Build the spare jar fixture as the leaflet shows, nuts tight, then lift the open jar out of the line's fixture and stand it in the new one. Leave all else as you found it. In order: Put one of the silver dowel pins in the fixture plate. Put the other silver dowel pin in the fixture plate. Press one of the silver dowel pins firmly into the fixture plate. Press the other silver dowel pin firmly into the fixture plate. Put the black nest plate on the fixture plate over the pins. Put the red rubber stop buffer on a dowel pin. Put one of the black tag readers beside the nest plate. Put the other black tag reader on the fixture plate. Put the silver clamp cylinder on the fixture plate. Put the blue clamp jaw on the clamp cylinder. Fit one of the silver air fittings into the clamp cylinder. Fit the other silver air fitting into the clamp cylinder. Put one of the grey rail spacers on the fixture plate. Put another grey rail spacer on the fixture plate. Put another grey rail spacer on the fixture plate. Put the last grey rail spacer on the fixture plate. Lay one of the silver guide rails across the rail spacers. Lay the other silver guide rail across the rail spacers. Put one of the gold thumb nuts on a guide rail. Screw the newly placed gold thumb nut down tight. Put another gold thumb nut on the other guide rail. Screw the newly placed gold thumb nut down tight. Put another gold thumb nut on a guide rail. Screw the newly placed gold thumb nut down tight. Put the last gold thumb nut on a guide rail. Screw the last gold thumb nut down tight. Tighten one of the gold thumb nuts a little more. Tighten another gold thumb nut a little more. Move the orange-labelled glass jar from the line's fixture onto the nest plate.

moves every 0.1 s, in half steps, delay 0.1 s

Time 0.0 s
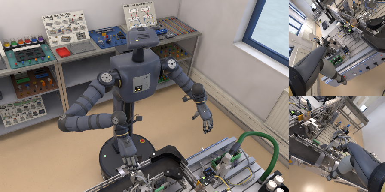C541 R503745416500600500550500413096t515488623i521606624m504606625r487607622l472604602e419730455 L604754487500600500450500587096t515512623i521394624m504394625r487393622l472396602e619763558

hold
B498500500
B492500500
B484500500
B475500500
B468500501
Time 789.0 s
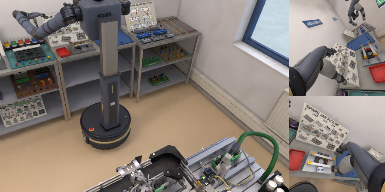C541 R364728767500600499472500596040t515519625i524574625m507574625r490540566l478539560e430669797 L287738759533586538444550434096t515512623i521394624m504394625r487393622l472396602e310723675

R501498498 B491500516
B487500523
L501498493 B484500529
L501498493 B480499535
R500498497 B476499542
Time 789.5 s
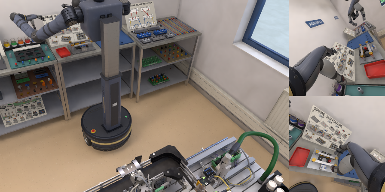C541 R361728756500600499464501593040t515519625i524574625m507574625r490540566l478539560e424668790 L285738742529586541450550430096t515512623i521394624m504394625r487393622l472396602e316723656

B472499547
L503498497 B469499552
B466498558
L503496497 B464498563
B461498566
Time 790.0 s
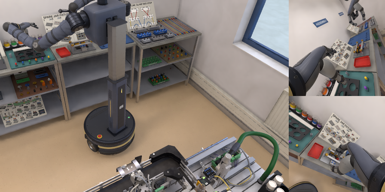C541 R358728726500600499446501584040t515519625i524574625m507574625r490540566l478539560e412668771 L286738697521586546465550421096t515512623i521394624m504394625r487393622l472396602e335723618

R501500498 L501498498 B459497570
R503500500500498500500 B457497575
R504498498 B455497576
B454497578
L504498501 B453496581
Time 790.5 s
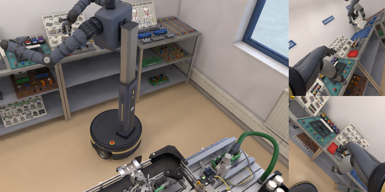C541 R364728684500600500424501565040t515519625i524574625m507574625r490540566l478539560e403668742 L303738636507586550488550414096t515512623i521394624m504394625r487393622l472396602e373723574

B452496582
B452496581
B452496581
B452496580
B453496579
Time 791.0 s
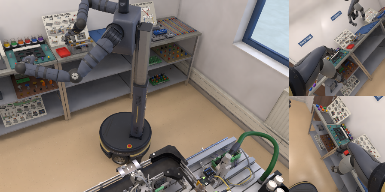C541 R384728642501600500407501538040t515519625i524574625m507574625r490540566l478539560e403668709 L341738576491586550516550415096t515512623i521394624m504394625r487393622l472396602e428723540

B454496578
R500500503 B455496576
B457497572
B459497568
B461497566
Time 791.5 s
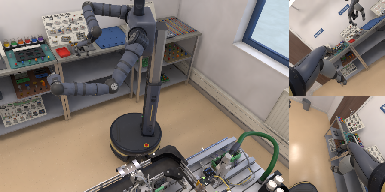C541 R415728610500600500400500509040t515519625i524574625m507574625r490540566l478539560e412668681 L393738535477586545540551424096t515512623i521394624m504394625r487393622l472396602e485723525

B464497562
B466497556
L496500502 B469498551
R497500503 B473498545
B476498540
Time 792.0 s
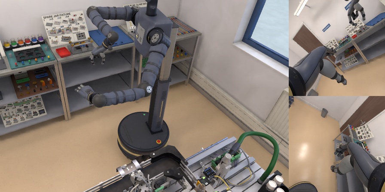C541 R444728593500600500401500486040t515519625i524574625m507574625r490540566l478539560e424668662 L439738515467586538556551435096t515512623i521394624m504394625r487393622l472396602e529723526

L496500502 B480498534
B484499527
B487499521
L496502502 B491499515
R496500502500502500500 L495500503 B495499509
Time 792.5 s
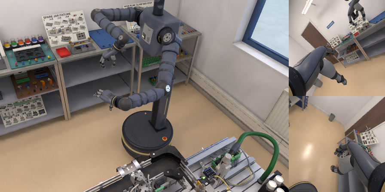C541 R459728587500600500403500475040t515519625i524574625m507574625r490540566l478539560e432668654 L464738509463586534564550442096t515512623i521394624m504394625r487393622l472396602e549723530

B499499505
B502499507
R497502500 B505499514
B508499523
R503500497 L504502495 B512499530
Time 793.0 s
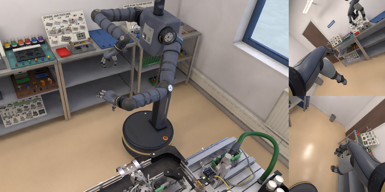C541 R459728585500600500404500473040t515519625i524574625m507574625r490540566l478539560e430668650 L466737507462587533565550443096t515512623i521394624m504394625r487393622l472396602e551723529

B514500536
B517500543
L500500500 B519500549
L500500500 B522500556
R501500498500498500500 B524501563
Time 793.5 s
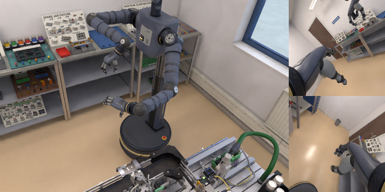C541 R463728568500600500408500461040t515519625i524574625m507574625r490540566l478539560e424668627 L480738492458586528572550452096t515512623i521394624m504394625r487393622l472396602e562723525

L501500498 B527501570
B529502575
B530502580
L503500500 B532503583
B533503585
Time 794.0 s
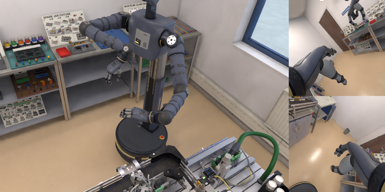C541 R474728541500600500421500439040t515519625i524574625m507574625r490540566l478539560e422668587 L509738471453586517582550471096t515512623i521394624m504394625r487393622l472396602e581723524

L503500500 B535504586
B536504587
B536504587
B536504587
B537504587
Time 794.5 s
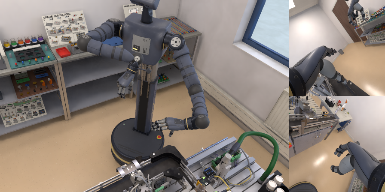C541 R498728511500600500444500417040t515519625i524574625m507574625r490540566l478539560e434668539 L553738456450586501586550498096t515512623i521394624m504394625r487393622l472396602e606723529

B537504586
B536504584
B536504581
B535504578
B534504575
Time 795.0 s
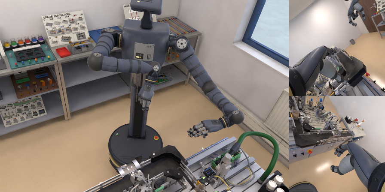C541 R530728490500600500473500404040t515519625i524574625m507574625r490540566l478539560e461668496 L600738456452586485582550526096t515512623i521394624m504394625r487393622l472396602e627723541

B532504571
B530504567
L499498502 B529503562
B527503556
B525503553
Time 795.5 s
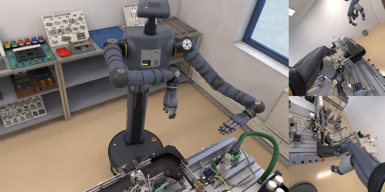C541 R562728481500600500500500400040t515519625i524574625m507574625r490540566l478539560e493668469 L639738467458586472572550547096t515512623i521394624m504394625r487393622l472396602e641723555

B522503549
B520502543
L499498502 B517502537
R496498502 L497498500 B514502532
B511502526
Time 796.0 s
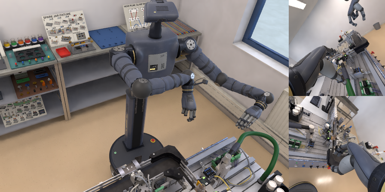C541 R584728480500600500518500402040t515519625i524574625m507574625r490540566l478539560e516668456 L662738479463586465563550560096t515512623i521394624m504394625r487393622l472396602e647723566

B509502519
R497500500 B506502513
L497500497 B503502507
hold
hold
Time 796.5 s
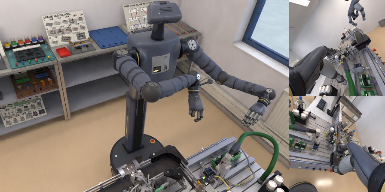C541 R590728479500600500523500403040t515519625i524574625m507574625r490540566l478539560e522668453 L668738483465586464559550563096t515512623i521394624m504394625r487393622l472396602e649723568

R497498500
hold
R500500500500502500500
hold
hold
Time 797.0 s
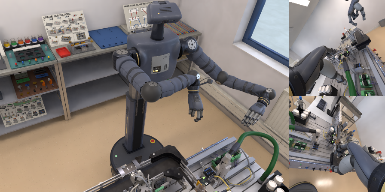C541 R590728480500600500523500403040t515519625i524574625m507574625r490540566l478539560e522668453 L668738483465586463559550563096t515512623i521394624m504394625r487393622l472396602e649723569

hold
hold
R500504484500498500500t500492500i500508500m500508500 B500500500
R502508466500496500500t500491500i500509500m500509500
R501516444500494500500
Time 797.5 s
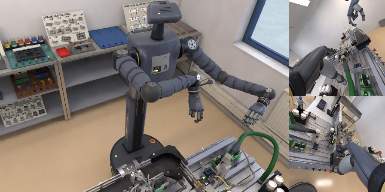C541 R590729476500600500524500403051t515514625i524580625m507580625r490540566l478539560e520669452 L668738484465586463559550563096t515512623i521394624m504394625r487393622l472396602e649723569

R501524429500492500500
R500526423500490500500
R502524422498490499500
R503522420500490497500
R503524420501490498500
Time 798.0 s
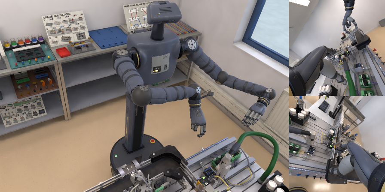C541 R591735455500600501533500406058t515510625i524583625m507583625r490540566l478539560e509671448 L668738483465586463559550563096t515512623i521394624m504394625r487393622l472396602e649723569

R506522423500490500500
R506522425498490499500
R506522423498492499500
R506522423498492499500
R506520425498490499500
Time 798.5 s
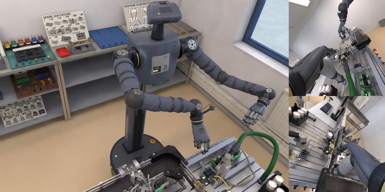C541 R593742434500600500541500409058t515510625i524583625m507583625r490540566l478539560e503675446 L668738483465586463559550563096t515512623i521394624m504394625r487393622l472396602e649723569

R505520427498490499500
R507522428500492500500
R505528430500492500500
R507532431500494497500
R507536428500496497500
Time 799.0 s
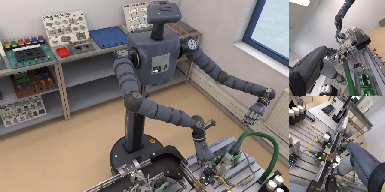C541 R594749413500600501549501413058t515510625i524583625m507583625r490540566l478539560e504680446 L668738483465586463559550563096t515512623i521394624m504394625r487393622l472396602e649723569

R507540431
R506544438
R505544455
R504542473
R502534488
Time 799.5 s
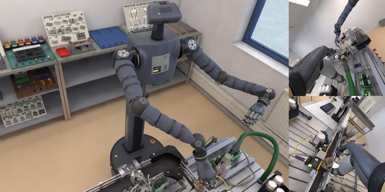C541 R595761399500600501550501413058t515510625i524583625m507583625r490540566l478539560e511689449 L668738483465586463559550563096t515512623i521394624m504394625r487393622l472396602e649723569

R500524497
R500514500
hold
hold
hold
hold
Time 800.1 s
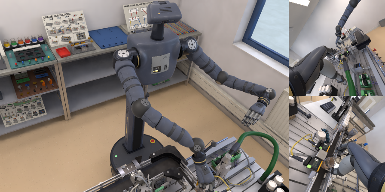C541 R596764398501600500550500413058t515510625i524583625m507583625r490540566l478539560e512691450 L668738483465586463559550563096t515512623i521394624m504394625r487393622l472396602e649723569

Rt500503500i500497500m500497500
R500502500t500505500m500498500
R499506502t500503500m500498500
R499510502t500506500i500497500m500497500l500500499
R498510499t500500499i500499500m500499500l501500500
R498510499t500499500i500501500
R497512500i500501500
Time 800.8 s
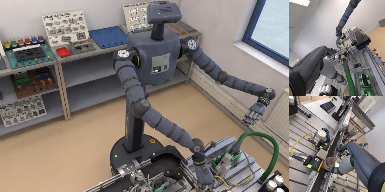C541 R596766398501600500550500413049t515515624i524579625m507580625r490540566l479539559e513692451 L668738483465586463559550563096t515512623i521394624m504394625r487393622l472396602e649723569

R497512500499500502500
R497510500
R498510499
R498512499
R499510502
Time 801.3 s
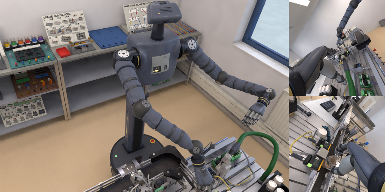C541 R595770398500600500550500413052t515513625i524580625m507580625r490540566l479539560e514694451 L668738483465586463559550563096t515512623i521394624m504394625r487393622l472396602e649723569

R499508502
R500506500
hold
hold
hold
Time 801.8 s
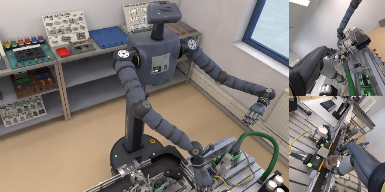C541 R595771398500600500550500413052t515513625i524580625m507580625r490540566l479539560e514695452 L668738483465586463559550563096t515512623i521394624m504394625r487393622l472396602e649723569

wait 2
Rt500505500i500496500m500496500
Rt500506500i500495500m500495500
Ri500495500m500495500
Rt500505500i500495500m500495500
Rt500505500i500495500m500495500
Ri500495500m500495500
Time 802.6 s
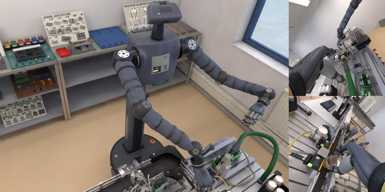C541 R595771398500600500550500413039t515520625i524574625m507574625r490540566l479539560e514695452 L668738483465586463559550563096t515512623i521394624m504394625r487393622l472396602e649723569

Rt500505500i500495500m500495500
Rt500505500i500498500m500495500
Rt500502500m500499500
Rt501509498i499496499m500497499r500500499l500500499
Rt501517495i499492498m499494497r500500497l500500497
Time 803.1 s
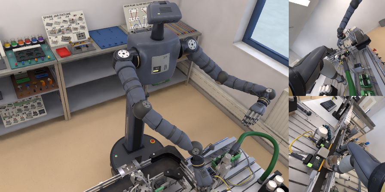C541 R595771398500600500550500413033t515523625i524571626m507570626r490540566l479539559e514695452 L668738483465586463559550563096t515512623i521394624m504394625r487393622l472396602e649723569

Rt502521493i499489497m499490496
Rt502520494r500500497
Rt502520495i498488497m500490497r500500497l501500497
hold
Rr500500497
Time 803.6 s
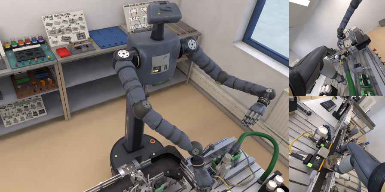C541 R595771398500600500550500413030t515524624i524570625m506569625r491540561l480539555e514695452 L668738483465586463559550563096t515512623i521394624m504394625r487393622l472396602e649723569

Rr500500497l500500498
R500496500
R499490502
R499486502r499501498l500501499
R499486502
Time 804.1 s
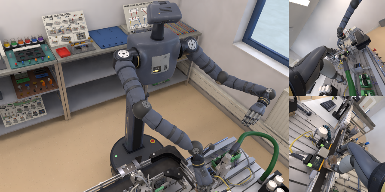C541 R595770398500600500550500413030t515524624i523570625m506569625r491540558l479539553e513694451 L668738483465586463559550563096t515512623i521394624m504394625r487393622l472396602e649723569

R499486502
R500484500r500501499l500501499
R500486497
R498488499
R497490500r500501499l500501499
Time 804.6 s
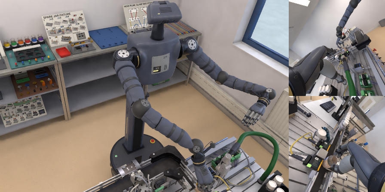C541 R595766398500600500549500413030t515524624i523570625m506569625r490541557l479541551e512692450 L668738483465586463559550563096t515512623i521394624m504394625r487393622l472396602e649723569

R500488500
R500490500
Rr499502499
hold
hold
R500488500
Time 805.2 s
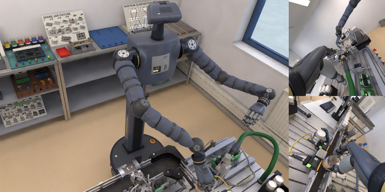C541 R595765398500600500550500413030t515524624i523570625m506568625r490543555l478542551e512691450 L668738483465586463559550563096t515512623i521394624m504394625r487393622l472396602e649723569

R498474499
R497458500
R496450502
R499446502
R500448500
